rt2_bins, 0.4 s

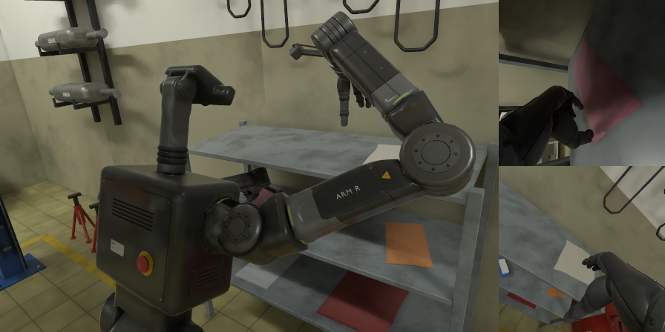R 471 -262 1108, 17 0 -98, 98 0 17, 96, tips 15 -12 123, 21 106 124, 4 106 125, -13 107 122, -28 104 102. L 699 319 622, -21 52 -83, -90 -43 -4, 29, tips 15 -16 124, 15 -77 125, 6 -44 74, -10 -40 66, -21 -39 59. Camera -315 -587 1289, 71 61 -34, 62 -78 -9

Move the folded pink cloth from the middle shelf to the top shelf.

0 128 128 128 128 128 128 0 128 128 128 128 128 128 128 128 128 128 128 128 128 128 128 128 128 126 128 128 128 178 128 128 128 128 128 128 128 128 128 128 128 128 128 128 128
